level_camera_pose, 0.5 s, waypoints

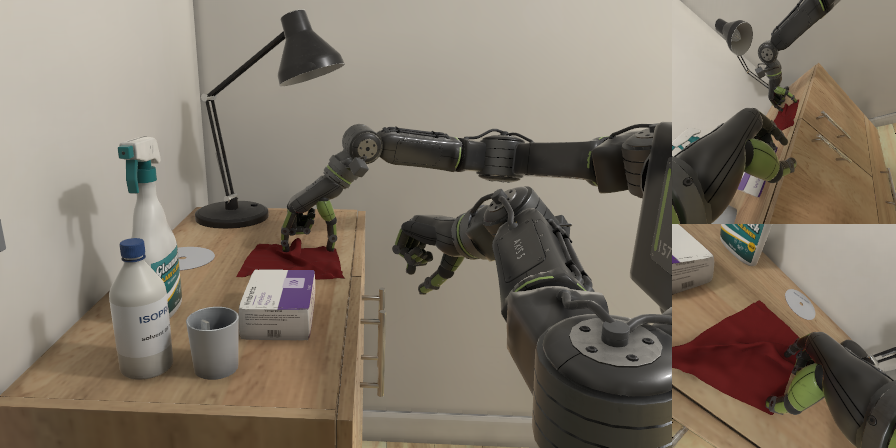R -54 390 1040, 0 100 -4, -100 -1 -9, 47, tips 15 6 125, 15 91 126, 6 43 74, -10 40 65, -21 39 59. L 119 334 762, -32 89 31, 37 42 -83, 12, tips 15 -28 124, 15 -66 125, 6 -43 74, -10 -41 66, -21 -39 60. Camera 405, 0 32 95, 100 0 0
R486598510500600496400499491047t500500500i500500500m500500500r500500500l500500500 L530583441468589531537542417012t500500500i500500500m500500500r500500500l500500500

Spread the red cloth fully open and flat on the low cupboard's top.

R488599511500600496401500488078t500477496i501516497l500500501 L530584441468590531537542417012r500500499l501500500
